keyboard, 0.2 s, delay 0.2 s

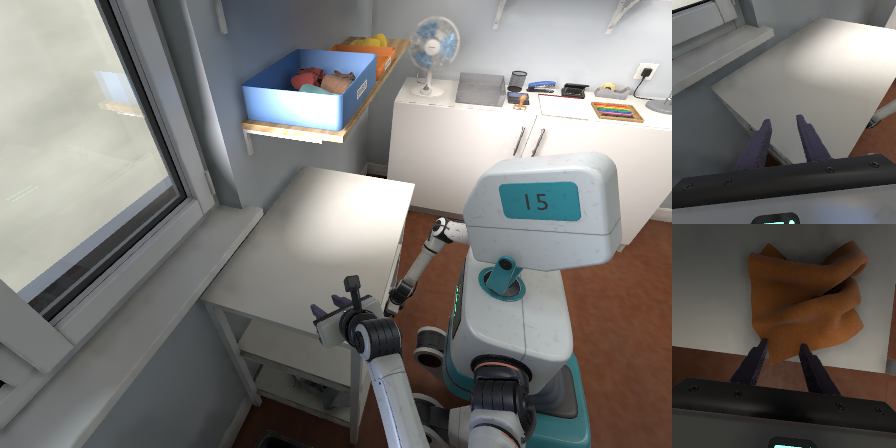R 188 1379 891, -28 95 10, 33 0 94, 55. L -41 660 458, -37 62 69, 88 -1 48, 44. Base. Camera 1545, -2 66 75, 100 2 0

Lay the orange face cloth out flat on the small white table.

R> f2 x4
